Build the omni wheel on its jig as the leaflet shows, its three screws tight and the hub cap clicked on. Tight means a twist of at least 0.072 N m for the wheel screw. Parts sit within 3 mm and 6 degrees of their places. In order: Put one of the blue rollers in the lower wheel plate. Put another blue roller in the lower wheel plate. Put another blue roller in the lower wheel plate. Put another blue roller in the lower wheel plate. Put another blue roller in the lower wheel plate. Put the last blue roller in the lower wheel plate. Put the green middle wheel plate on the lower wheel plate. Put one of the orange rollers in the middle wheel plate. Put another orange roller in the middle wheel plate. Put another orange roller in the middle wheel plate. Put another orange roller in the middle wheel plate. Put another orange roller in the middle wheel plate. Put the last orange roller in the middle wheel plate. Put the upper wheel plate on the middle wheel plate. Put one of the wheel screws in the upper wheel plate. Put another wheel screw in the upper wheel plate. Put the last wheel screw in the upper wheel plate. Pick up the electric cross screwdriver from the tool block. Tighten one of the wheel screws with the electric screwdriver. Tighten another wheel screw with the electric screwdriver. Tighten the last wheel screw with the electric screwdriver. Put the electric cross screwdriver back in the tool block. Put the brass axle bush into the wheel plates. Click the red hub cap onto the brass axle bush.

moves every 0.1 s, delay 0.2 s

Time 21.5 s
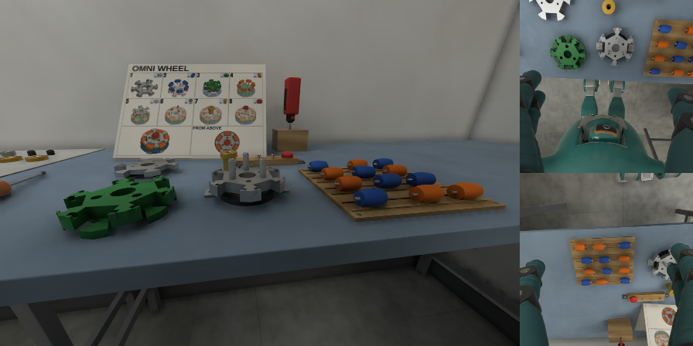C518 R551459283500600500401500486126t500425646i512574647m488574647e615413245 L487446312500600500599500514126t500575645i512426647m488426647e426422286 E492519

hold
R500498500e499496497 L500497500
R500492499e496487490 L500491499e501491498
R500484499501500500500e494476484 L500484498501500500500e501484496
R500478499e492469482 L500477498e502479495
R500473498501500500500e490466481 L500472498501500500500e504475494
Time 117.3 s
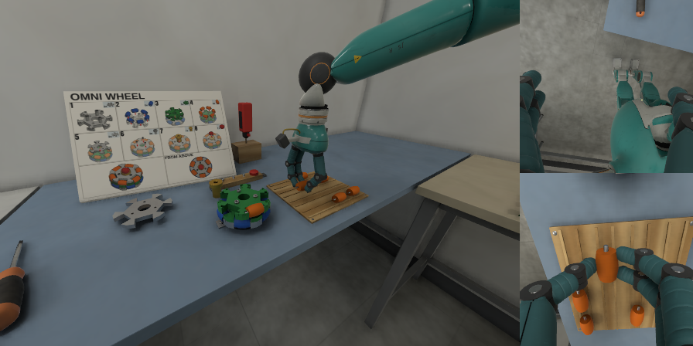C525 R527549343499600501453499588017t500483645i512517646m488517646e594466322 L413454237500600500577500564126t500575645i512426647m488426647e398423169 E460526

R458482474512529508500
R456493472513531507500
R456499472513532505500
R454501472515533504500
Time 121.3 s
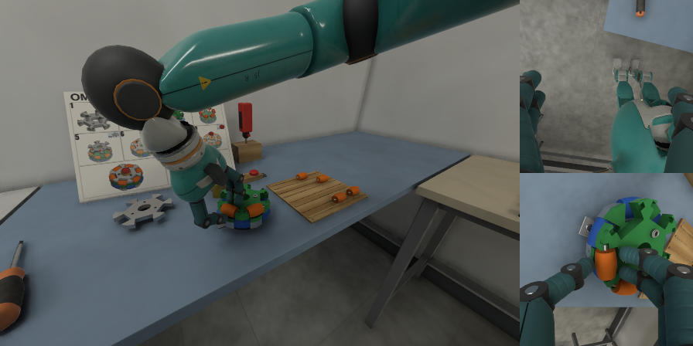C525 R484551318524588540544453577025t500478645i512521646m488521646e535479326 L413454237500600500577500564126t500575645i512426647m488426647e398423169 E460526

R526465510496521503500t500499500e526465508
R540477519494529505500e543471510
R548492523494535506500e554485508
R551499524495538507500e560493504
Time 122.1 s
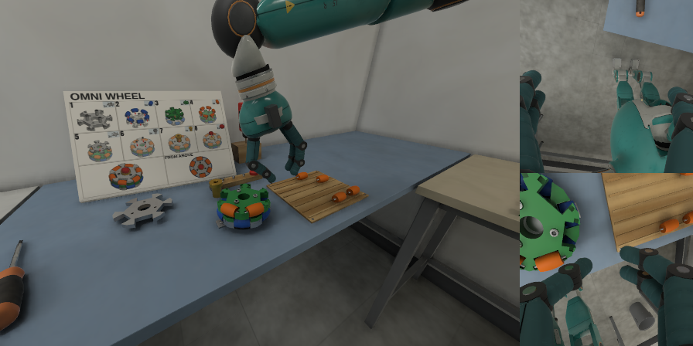C525 R513536329529595507592470526028t500477645i512522647m488522647e565462330 L413453237500600500577500564126t500575645i512426647m488426647e398423169 E460526

R552501522501537508500
R552501522502537508500
R552500523504537508500
R552501522505537507500
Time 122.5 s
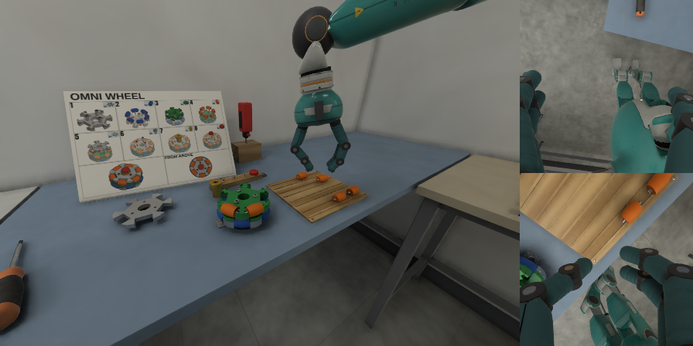C525 R536536339516599495594483471028t500477645i512522647m488522647e592457322 L413453237500600500577500564126t500575645i512426647m488426647e398423169 E460526

R550505521505536507500
R542518518505530505500
R531529513505522503500
R517531507503512501500
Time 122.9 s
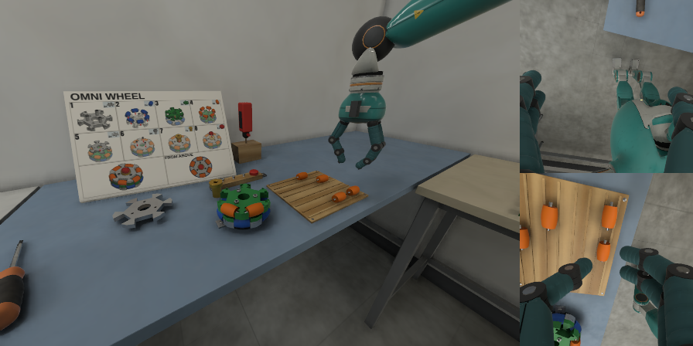C525 R558538349502600497565496424028t500477645i512522647m488522647e609450309 L413453237500600500577500564126t500575645i512426647m488426647e398423169 E460526

R506525503501504500500
R501515501
hold
hold
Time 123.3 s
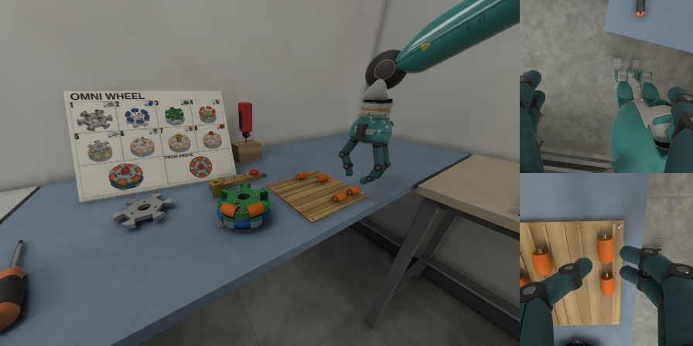C525 R564550351500600500552500415028t500477645i512522647m488522647e611452308 L413453237500600500577500564126t500575645i512426647m488426647e398423169 E460526

hold
R500510500
R499519500
R499521500
R500517500
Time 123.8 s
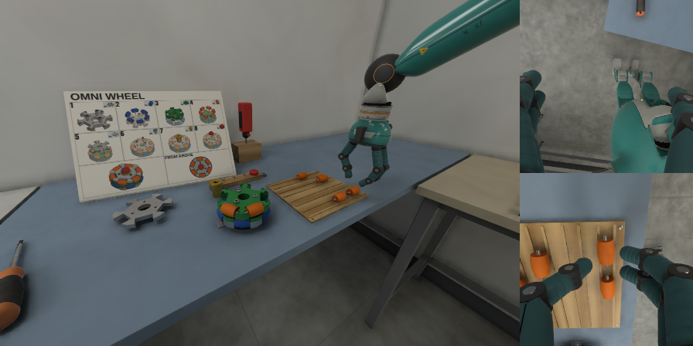C525 R564552351500600500553500415028t500477645i512522647m488522647e610453309 L413453237500600500577500564126t500575645i512426647m488426647e398423169 E460526

R500511499
R500505500
hold
hold
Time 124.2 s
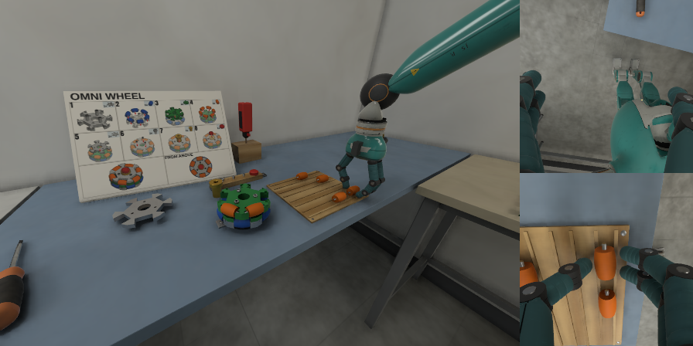C525 R564560351500600500553499415028t500477645i512522647m488522647e608456311 L413453237500600500577500564126t500575645i512426647m488426647e398423169 E460526

hold
Rt500505500i500495500m500494500
hold
Rt500505500i500495500m500494500
Rt500502500i500495500m500497500
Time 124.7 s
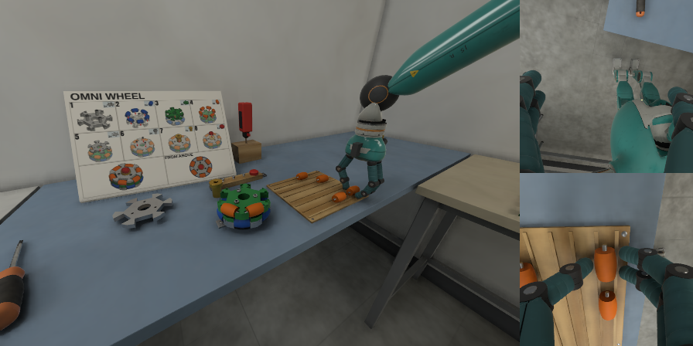C525 R564560351500600500553500415023t500479645i512520647m488519647e608457311 L413453237500600500577500564126t500575645i512426647m488426647e398423169 E460526

Rt500501500i500499500
Rt500505498i500497498m500495498
Rt500510496i500494497m500492497
Rt500512496i500492497m500491497
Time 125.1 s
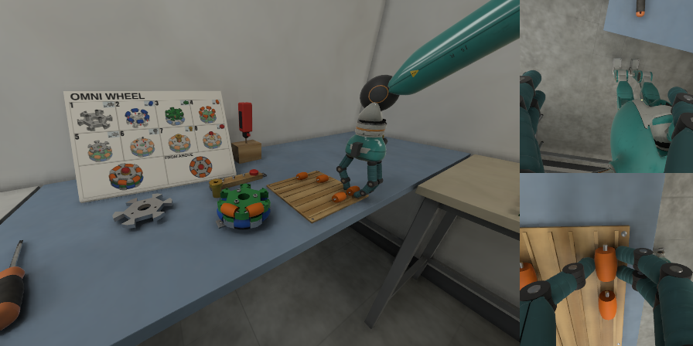C525 R564560351500600500553500415020t500480646i512517647m488517647e608457311 L413453237500600500577500564126t500575645i512426647m488426647e398423169 E460526

Rt500511496m500491497
hold
R499493500
R499480500
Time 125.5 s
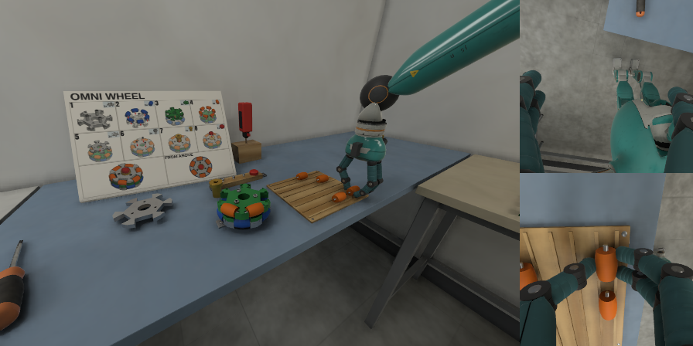C525 R564560351500600500553500415018t500482645i512517646m488516647e608457311 L413453237500600500577500564126t500575645i512426647m488426647e398423169 E460526

R497465499501498501500
R493454497502496501500
R481455492505490502500
R464467486508482504500
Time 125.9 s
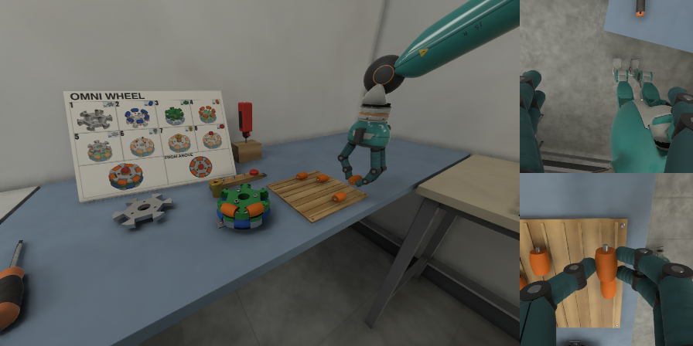C525 R563549351500600501554501416018t500482645i512517646m488516647e610453309 L413453237500600500577500564126t500575645i512426647m488426647e398423169 E460526

R452481482511476506500
R448493481512473508500
R446499480512472510500
R446500480511471512500
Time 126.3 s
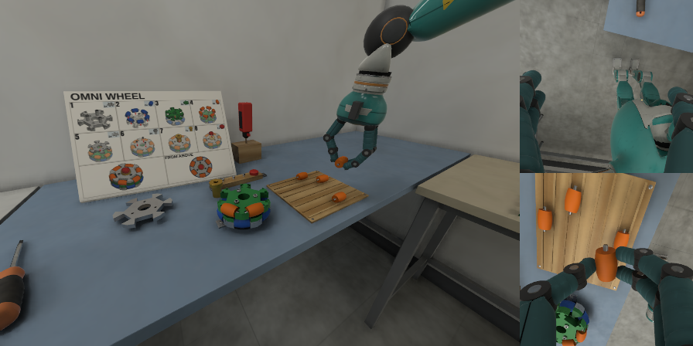C525 R546536345491599514575516436018t500482645i512517646m488516647e612448305 L413454237500600500577500564126t500575645i512426647m488426647e398423169 E460526

R445500480509471513500
R445501480508471514500e487510514
R449507482506473514500e485513515
R457515485504477512500e484517516
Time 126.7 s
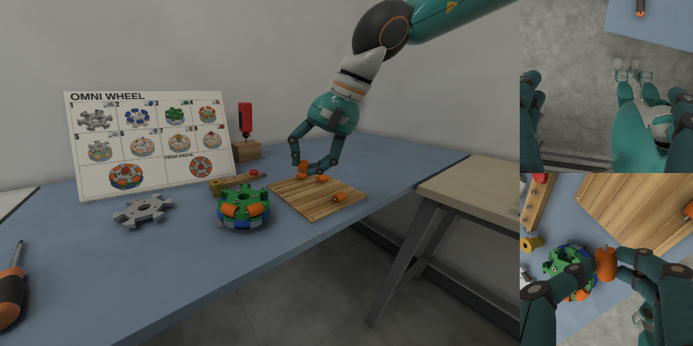C525 R521536337466592519590538478018t500482645i512517646m488516647e609451309 L413453237500600500577500564126t500575645i512426647m488426647e398423169 E460526

R471523489502484508500
R486525495501492504500
R496517499501497502500
hold
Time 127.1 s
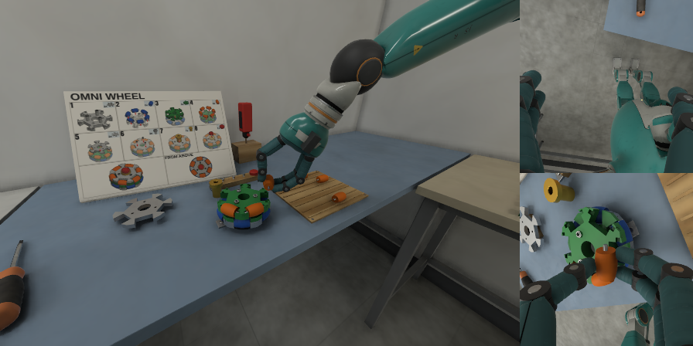C525 R505544330448585511585551507018t500482645i512517646m488516647e602459316 L413454237500600500577500564126t500575645i512426647m488426647e398423169 E460526

R500502500
hold
hold
R500502500500499500500
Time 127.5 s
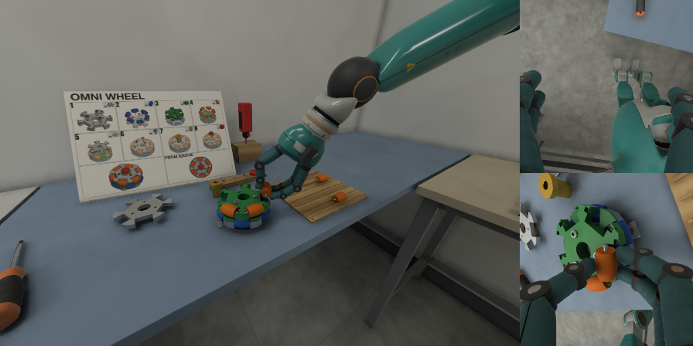C525 R504547330447584511585552509018t500482645i512517646m488516647e600462318 L413453237500600500577500564126t500575645i512426647m488426647e398423169 E460526

R500504500499498500500
R500505500
R500504500
hold
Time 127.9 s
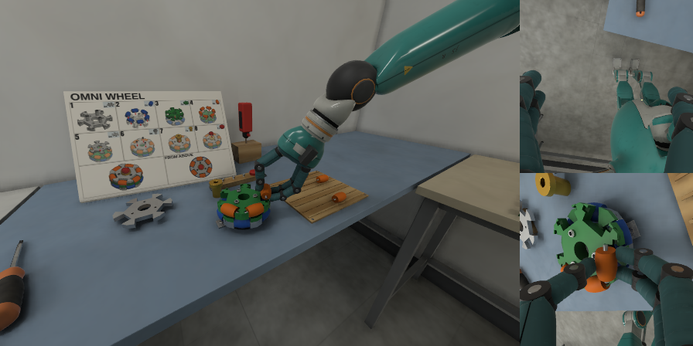C525 R504548330447584509585552510018t500482645i512517646m488516647e600462318 L413454237500600500577500564126t500575645i512426647m488426647e398423169 E460526

R500502499
R500503500497500499500
R500503501494500499500
R500503502492500500500
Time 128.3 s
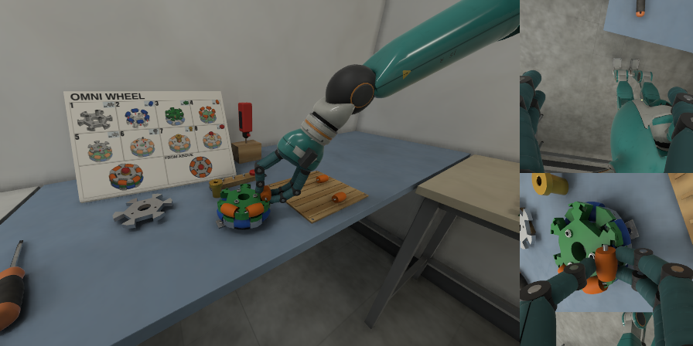C525 R504549330447584509585552510015t500483645i512516646m488515647e600463318 L413454237500600500577500564126t500575645i512426647m488426647e398423169 E460526

R500503502492500500500
R500504501494500500500
R500504501
R500503500499500500500
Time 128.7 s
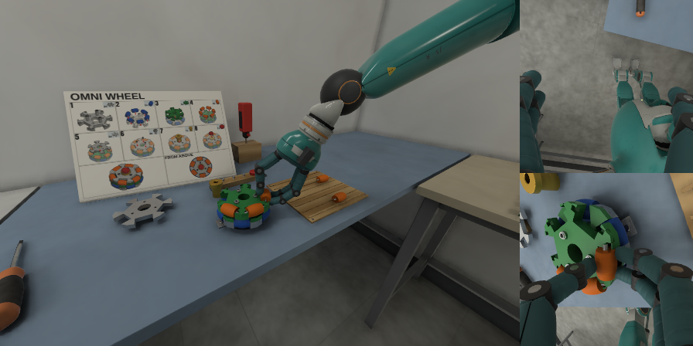C525 R504551331447585499585553504016t500482645i512516646m488516647e598463319 L413454237500600500577500564126t500575645i512426647m488426647e398423169 E460526

hold
hold
Rt500507498i500495499m500494498
Rt500503499i500498499m500497499
Rt500500499i500500499m500500499
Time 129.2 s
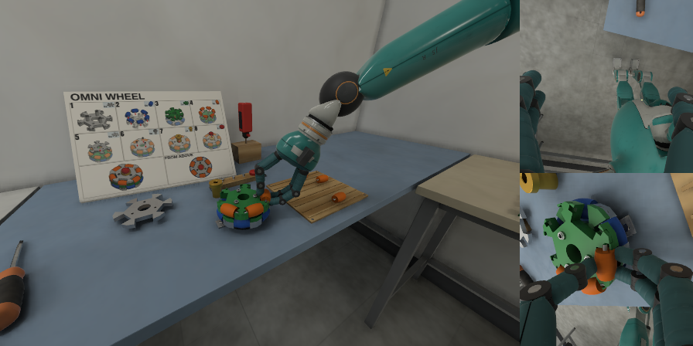C525 R504551331447585498585553503015t500483644i512516646m488515646e598464319 L413454237500600500577500564126t500575645i512426647m488426647e398423169 E460526

Rt500498500i500502500m500502500
Rt500495500i500505500m500506500
Rt500495501
Rt500494501
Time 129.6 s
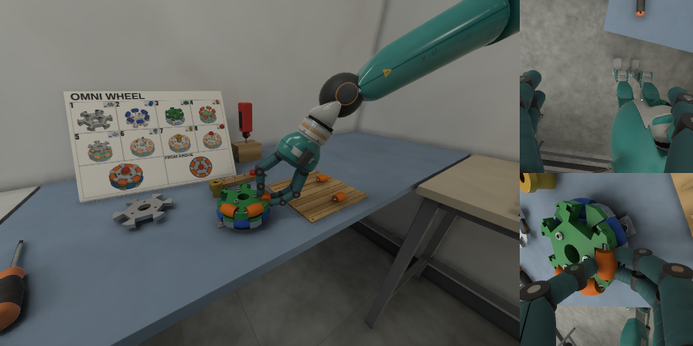C525 R504552331447585498585553503015t500483644i512516645m488515646e598464319 L413454237500600500577500564126t500575645i512426647m488426647e398423169 E460526

hold
R500498500t500494501
R505488501
R512477501500501500500t500495501m500501500
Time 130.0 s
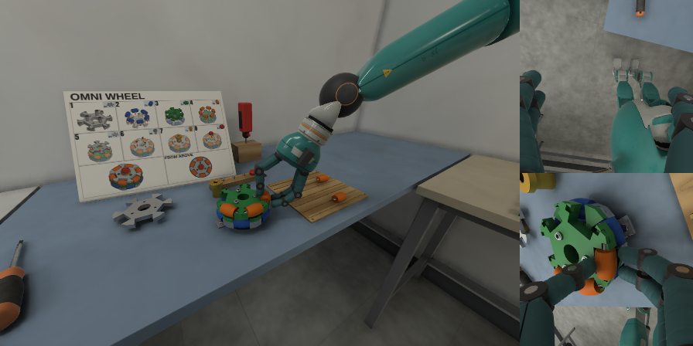C525 R504552331447585498585553503022t500481643i512520646m488520646e598464319 L413453237500600500577500564126t500575645i512426647m488426647e398423169 E460526

R520468503500508496500t500500501i500501501
R527465506499517491500
R535476509498524487500i500501501
R542490512496530484500i500501500m500501500
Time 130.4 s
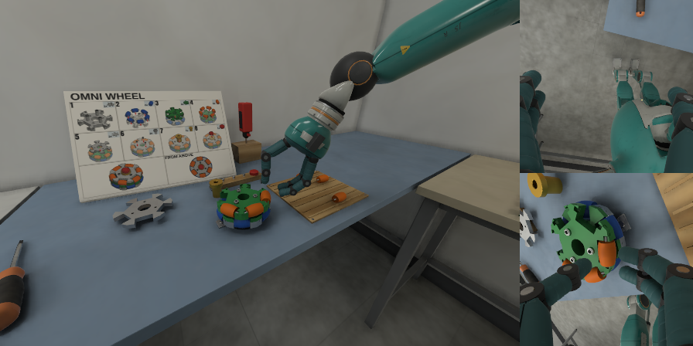C525 R509543331449586501586551498028t500476645i512520646m488521646e603457315 L413453237500600500577500564126t500575645i512426647m488426647e398423169 E460526

R544498513494532483500
R544500514492533484500t500499500
R545502515490533485500
R545505515489531486500
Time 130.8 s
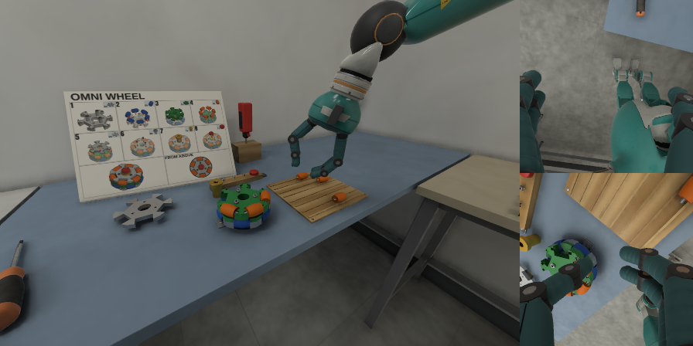C525 R528536336473595512586530459027t500477645i512522646m488522646e609450309 L413454237500600500577500564126t500575645i512426647m488426647e398423169 E460526

R538518512490526489500
R528529509492520493500
R515530505495511496500
R505524502e492507508
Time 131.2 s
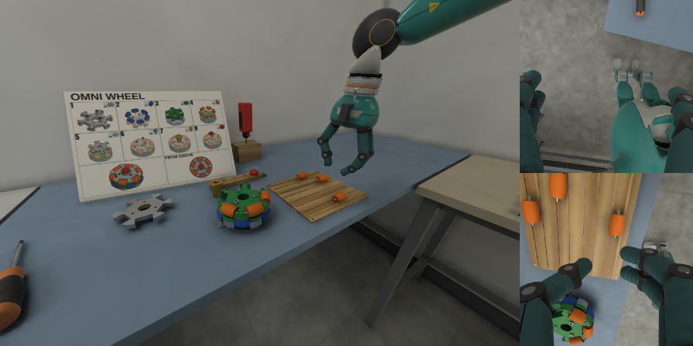C525 R547540342496600504561506421028t500476645i512522646m488522646e609450309 L413454237500600500577500564126t500575645i512426647m488426647e398423169 E460526

R501514501
R499504500501500500500
hold
hold
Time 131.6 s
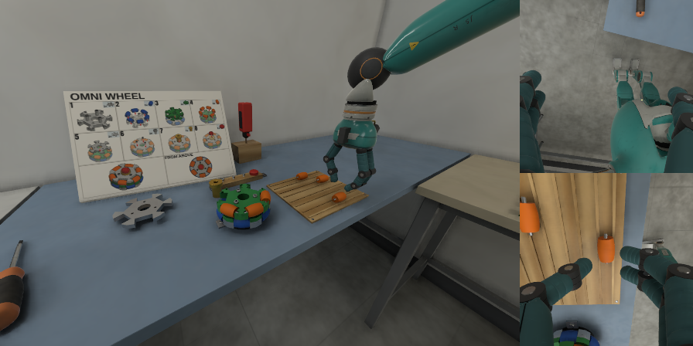C525 R551550344500600500553500415029t500476645i512522646m488522646e607454312 L413453237500600500577500564126t500575645i512426647m488426647e398423169 E460526

R500510500
R500519500
R500521500
R500517500
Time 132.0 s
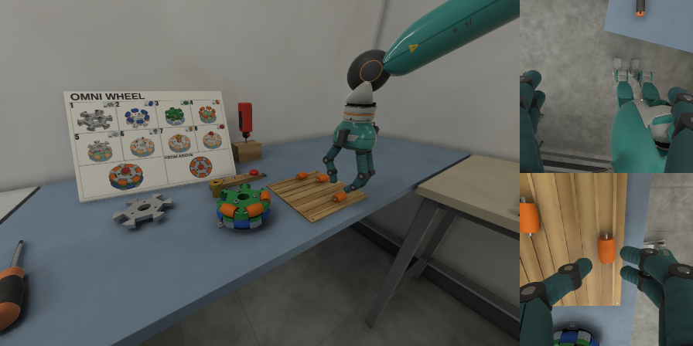C525 R551552344500600500553500415029t500476645i512522646m488522646e606454312 L413453237500600500577500564126t500575645i512426647m488426647e398423169 E460526

R501512500
R500506500
R500502500
hold
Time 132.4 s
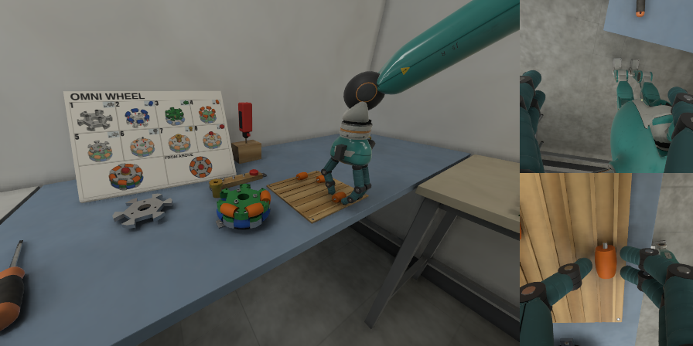C525 R551559343500600500553500415029t500476645i512522646m488522646e605458314 L413454237500600500577500564126t500575645i512426647m488426647e398423169 E460526

hold
Rt500504500i500495500m500496500
hold
Rt500504500m500496500
Rt500504500i500495500m500496500
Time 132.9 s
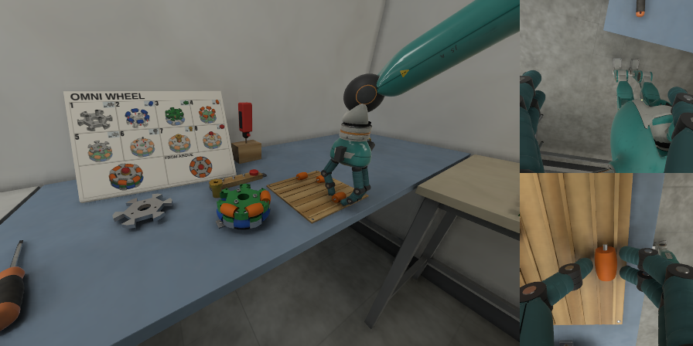C525 R551560343500600500553500415025t500478645i512520646m488521646e604458314 L413453237500600500577500564126t500575645i512426647m488426647e398423169 E460526

Rt500504500i500495500m500496500
Rt500499500i500501500m500496500
Rt500504499i500498499m500498500
Rt500508497i500494498m500496498
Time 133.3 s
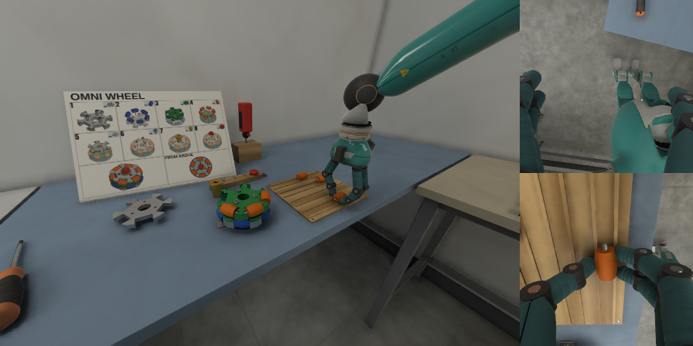C525 R551560343500600500553500415019t500481646i512517647m488517647e605458314 L413454237500600500577500564126t500575645i512426647m488426647e398423169 E460526

R500493500t500512495i500491497m500494497
R500479500t500511496m500493497
R496464500499502499500i500491497m500492497
R489452499498506498500
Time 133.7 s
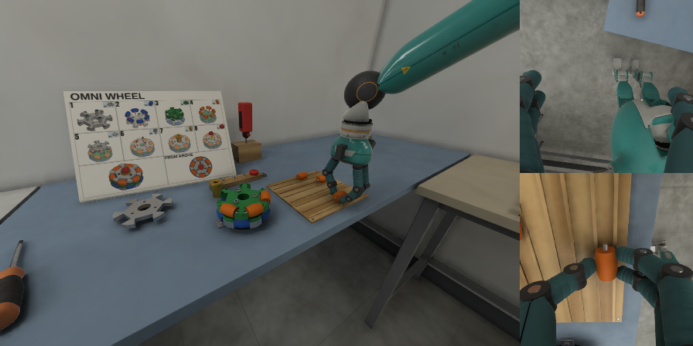C525 R551558343500600500553500415017t500482645i512517647m488517646e605457314 L413454237500600500577500564126t500575645i512426647m488426647e398423169 E460526

R475455499495514496500
R458469500491525493500
R444484501488532492500e450515533
R438493501486535492500
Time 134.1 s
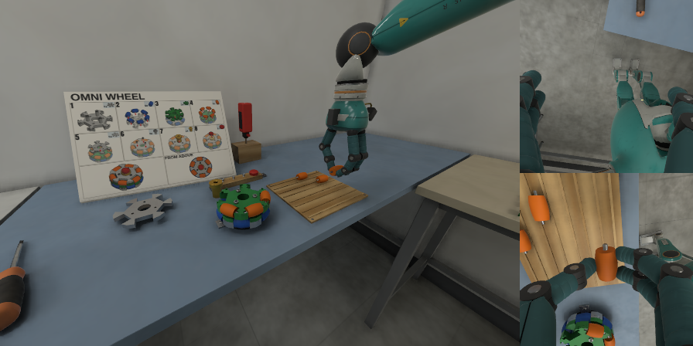C525 R543539343504600495539494408017t500482645i512516647m488517646e605453313 L413453237500600500577500564126t500575645i512426647m488426647e398423169 E460526

R438498500486535494500
R438501500485536496500
R442505501486534499500
R449515500487531500500
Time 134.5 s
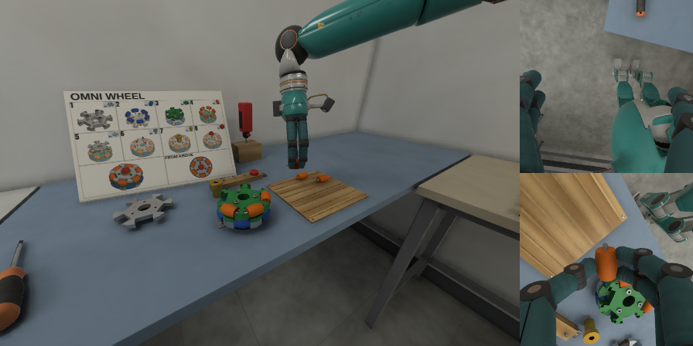C525 R517536343505596471486472405017t500482645i512516647m488517646e582461326 L413454237500600500577500564126t500575645i512426647m488426647e398423169 E460526

R464523500491523501500
R483525500496511501500
R495519501499504501500
hold
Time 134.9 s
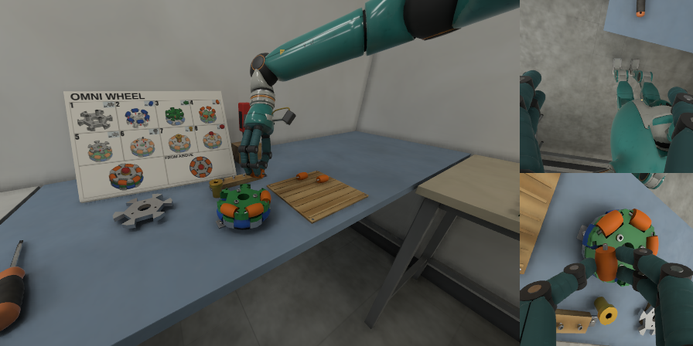C525 R497543342491589455451457424017t500482645i512516647m488517646e564470330 L413454237500600500577500564126t500575645i512426647m488426647e398423169 E460526

R500502500
hold
hold
R501503500
R501505500
